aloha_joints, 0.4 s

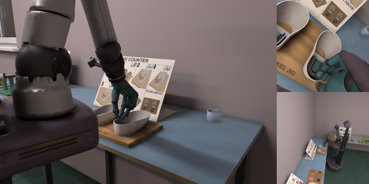R joints -23 17 2 138 -56 8 67, 336 125 881, -26 -9 -96, 94 20 -28, 8, tips 15 36 124, 23 59 126, 6 59 126, -10 42 63, -21 39 58. Torso joints 680. Base. Camera -88 -525 1160, 60 76 -24, 79 -62 0
[-0.393, 0.297, 0.043, 2.415, -0.983, 0.137, 1.164, 0.08, 0.015, 0.036, 0.124, 0.023, 0.059, 0.126, 0.006, 0.059, 0.126, -0.010, 0.042, 0.063, -0.021, 0.039, 0.058, 0.680, 0.000, 0.000, 0.000]

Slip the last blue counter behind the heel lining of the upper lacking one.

[0.101, 0.090, 0.348, 2.485, -0.533, 0.212, 0.435, 0.17, 0.015, 0.029, 0.124, 0.023, 0.064, 0.126, 0.006, 0.064, 0.126, -0.010, 0.041, 0.065, -0.021, 0.039, 0.060, 0.680, 0.000, 0.000, 0.000]
